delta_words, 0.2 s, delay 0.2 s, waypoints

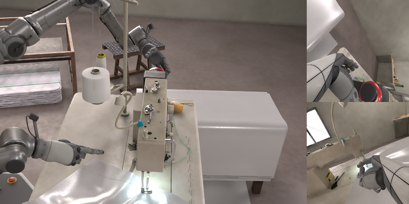R -197 813 979, 38 57 73, 89 0 -46, 0, tips 27 85 102, 31 119 131, 5 43 71, -10 41 63. L 54 759 1534, 0 -5 -100, -77 -64 3, 104, tips 9 10 133, 25 -112 135, 7 -113 135, -11 -113 131. Camera 936, 2 53 85, 100 -5 0

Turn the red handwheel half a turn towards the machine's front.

R tipaway 0t500500500i500500500m500500499r500499501 L right 1 up 1 away 9 tipaway 0 close 1t500499500i500500500m500500500r500500500
